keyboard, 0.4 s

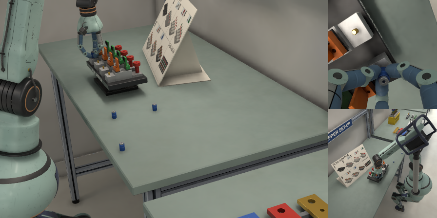R -297 627 1811, 0 100 -1, -79 1 61, 7, tips 0 -10 144, 11 7 144, -9 5 143. Base. Camera 724, -3 43 90, 100 6 0

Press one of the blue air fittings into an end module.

> r5 x1 thumb 0 -27 17 index 35 20 30 middle -32 18 27
